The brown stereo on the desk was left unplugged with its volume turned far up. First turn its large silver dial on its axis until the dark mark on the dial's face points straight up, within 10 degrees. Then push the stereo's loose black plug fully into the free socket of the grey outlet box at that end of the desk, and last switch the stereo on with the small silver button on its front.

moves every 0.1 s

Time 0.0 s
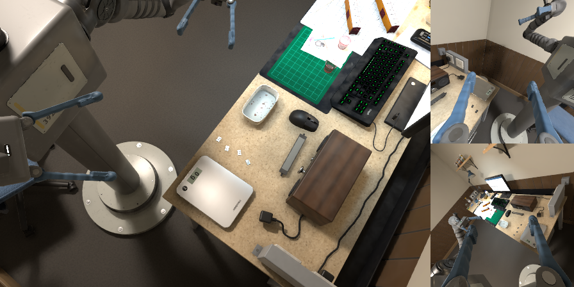C569 R454631301582544535516541410124e394653212 L493672387476525406403489522124e455717463

hold
Le497495507
Le492488516
Le488480525
Le486475529
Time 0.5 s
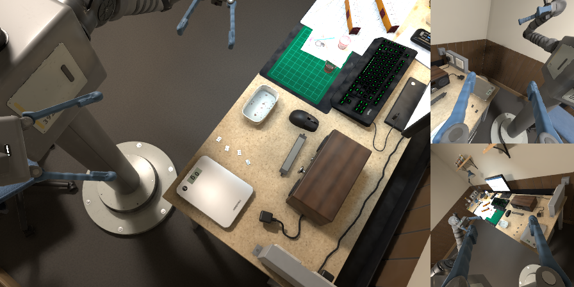C569 R454631301582544535516541410124e394653212 L493672387476526406403489522124e453714467

Le485473529
Le486471528
Le487470526
Le487469525
Le488469523
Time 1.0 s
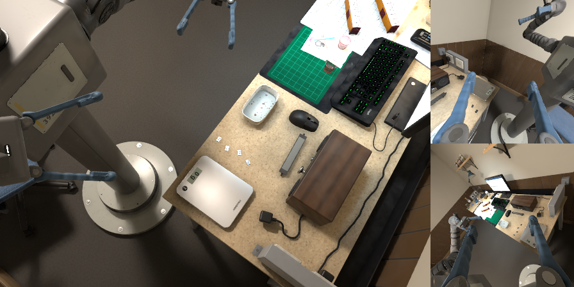C569 R454631301582544535516541410124e394653212 L493672387476526406403489522124e447702479

Le489468521
Le490468519
Le491468517
L501500500500500500460e492470515
L504504497499499499460e495479510
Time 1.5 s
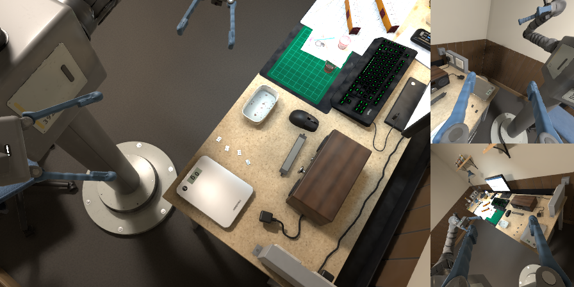C569 R454631301582544535516541410124e394653212 L493672387476525406403489522123e443689487

L510509493499497497460
L520520486498494494460
L530530479497491490460
L538540473495488488460
L543545470495487486465
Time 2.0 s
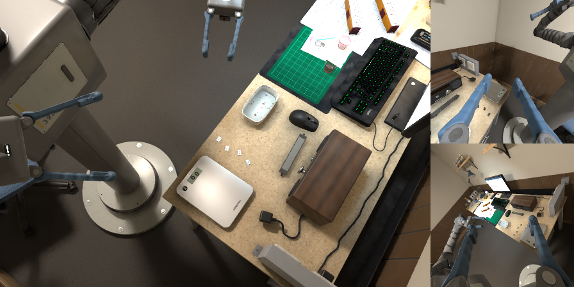C569 R454631301582544535516541410124e394653212 L504683379488523404401501513042e444688487

L544548470495485485500e505517492
L545549470495484484500e504521489
L544550471495482484500
L542551471495481483500
L540551473495481483500
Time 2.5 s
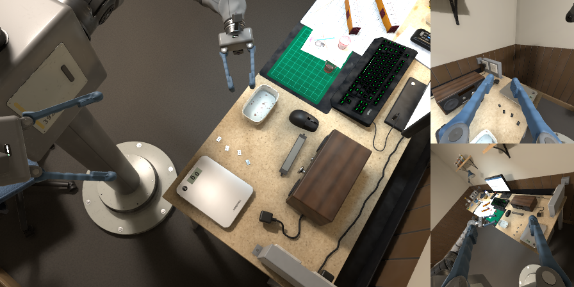C569 R454631301582545535516541410124e394653212 L522703367514516402403523490042e446697482

L537549474496480484500
L535547476497479485500e491544472
L533545477498479485500e489542471
L531544479500478486500e489540469
L529542479501478487500e490537468
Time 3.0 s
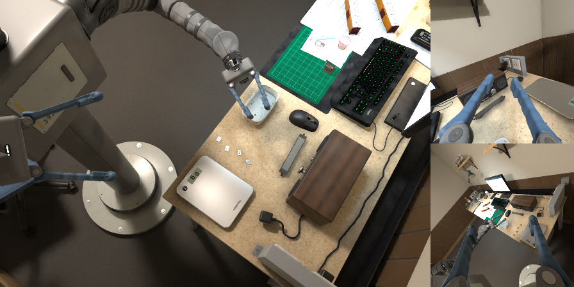C569 R454631301582545535516541410124e394653212 L536722358543506410417542463042e443716470

L526538479503477489500e499525475
L523534479504478490500
L521528479505479492500e546479501
L520526482506480493500e555472501
L521527485508480496500
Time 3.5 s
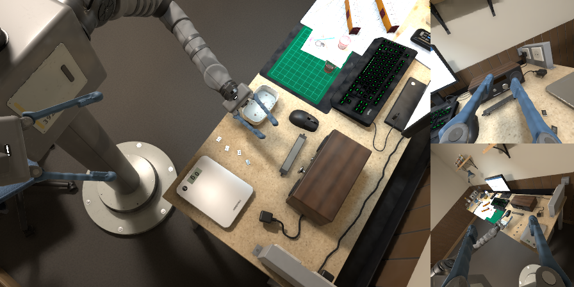C569 R454631301582545535516541410124e394653212 L545735348568503427437554444042e451718464

L522529485511479497500
L522526481513478499500
L521524478514478500500
L520522478515479502500
L520520478516480503500
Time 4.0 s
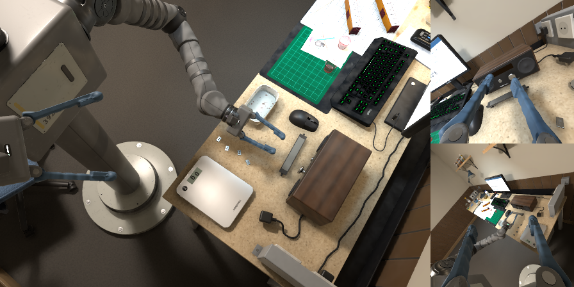C569 R454631301582545535516541410124e394653213 L554745341587513452456565438042e463723450

L519517479516481505500
L518515479516481506500
L516513480516482507500e511517437
L515512480517482507500
L514510482517483508500
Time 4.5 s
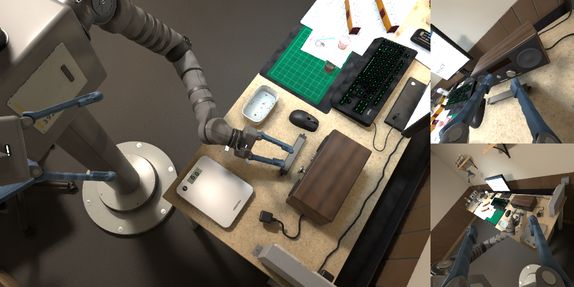C569 R454631301582545535516541410124e394653212 L562751333594528481466576445042e468732425

L512508483516484508500
L510506486514486508500
L507505489511489506500
L504503493507493504500
L502501496504496502500
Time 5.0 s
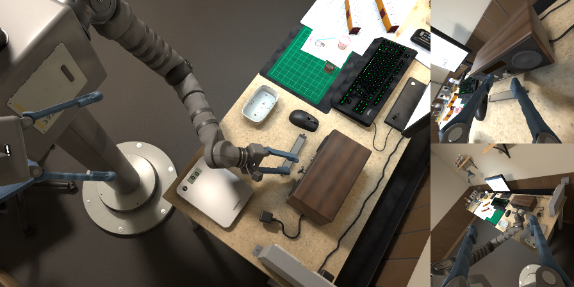C569 R454631301582545535516541410124e394653212 L565753328592538502467582453042e469734402

hold
hold
hold
L505505500
L510510500
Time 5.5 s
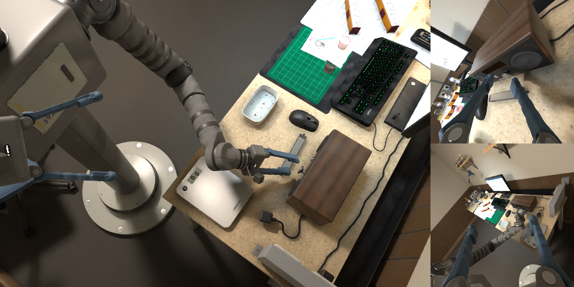C569 R454631301582544535516541410124e394653212 L566754327592539503467582453042e469733400

L517517500
L522520500
L522519501
L519514500
L512507501
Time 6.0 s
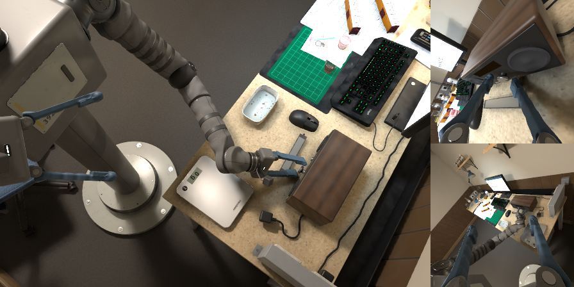C569 R454631301582544535516541410124e394653212 L574761328592538503467582453042e473731398

L506503500
hold
hold
hold
L500500500500500500478
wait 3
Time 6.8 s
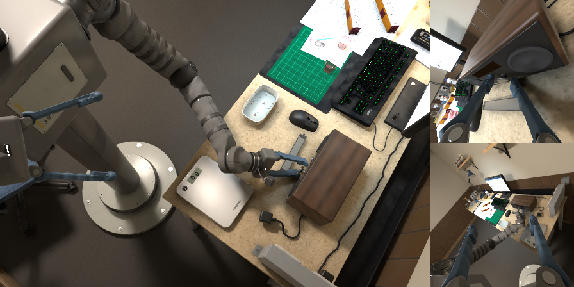C569 R454631301582544535516541410124e394653212 L575761328592539503467582453031e474730398

hold
hold
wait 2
L500499500497500502490
L500499500494500504500
L499500499489500508500
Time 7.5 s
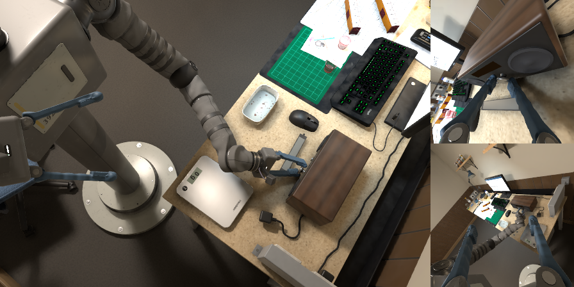C569 R454631301582544535516541410124e394653212 L575762327591541502465579450028e474730398

L499501499485499511500
L499501499482499513500
L499500499481499513500
L499500499481500513500
L499500499481499513500
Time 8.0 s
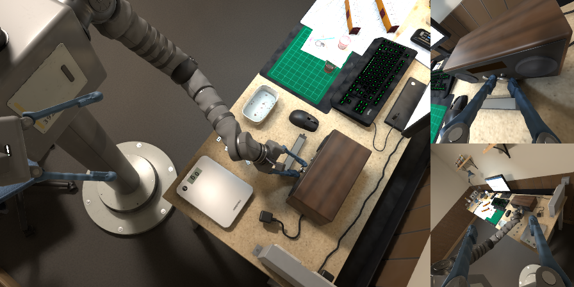C569 R454631301582544535516541410124e394653212 L575762327582557489452556433027e474730402

L499500499480499514500
L499500499480499514500
L499500499480499514500
L499500499481499514500e501499510
L499499499481499514500
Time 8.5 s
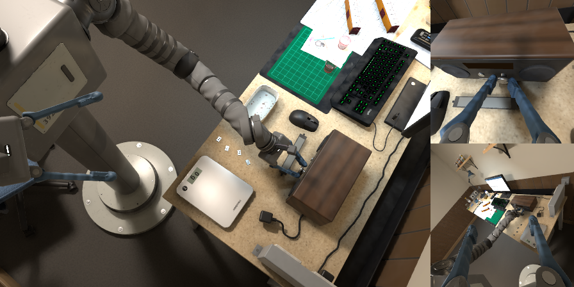C569 R454631301582544535516541410124e394653212 L574763326569567471444524421027e476729408

L498499499481499514500
L498499499481499514500
L499499499481499514500
L499499499481499514500
L499499499480499514500e501498509
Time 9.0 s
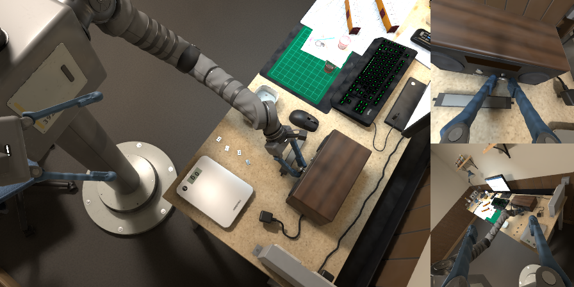C569 R454631301582544535516541410124e394653212 L573763325554569452442490419027e477727413

L499499499480499514500
L499499499481499514500
L499498499481498514500
L499498499481498515500
L499498499481499515500
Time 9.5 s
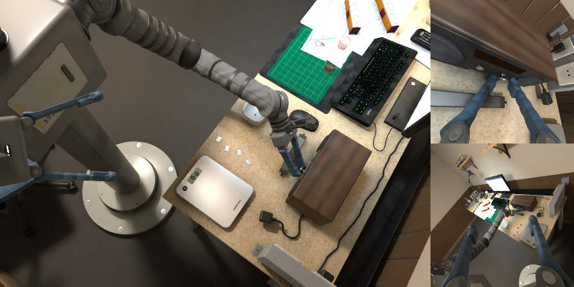C569 R454631301582544535516541410124e394653212 L573762324541562433448456427027e478726416

L499498499481499515500
L499498499481499515500e499501496
L499498499481499515500
L499498499481499515500
L499498500482499514500
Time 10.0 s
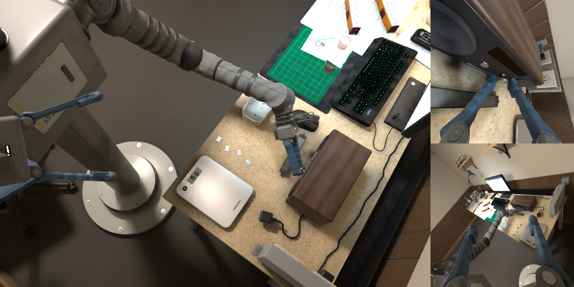C569 R454631301582544535516541410124e394653212 L572762324528548417460427444027e478726414

L499498500485499512500
L499498500489499509500
hold
hold
hold
hold
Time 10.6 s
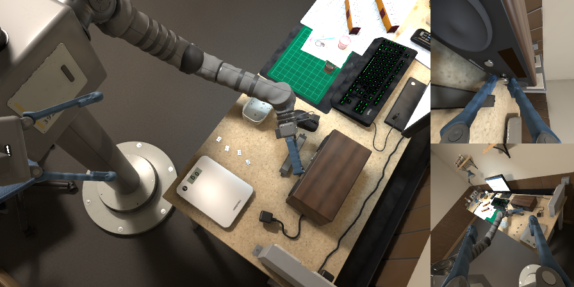C569 R454631301582544535516541410124e394653212 L572761324525540412468417454027e479726411

L499499501500500500515
hold
hold
hold
hold
hold
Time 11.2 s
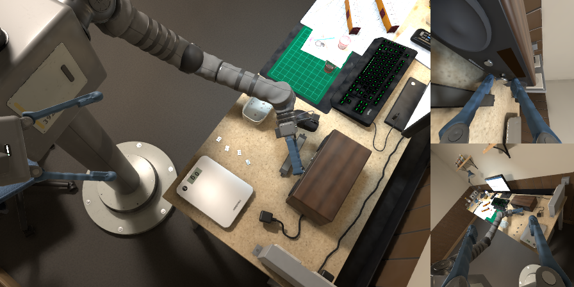C569 R454631301582544535516541410124e394653212 L572761324525539411467417454043e479726412

L500501500
hold
hold
hold
L498497505500500500527
L496492511
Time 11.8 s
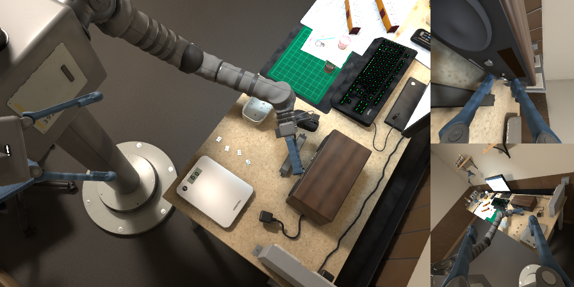C569 R454631301582544535516541410124e394653212 L572761324525539412468417454043e479726412

L487484515502501496500
L477478514503502490500
L467477505505504484500
L462479494505505480500
L461482485506506478500
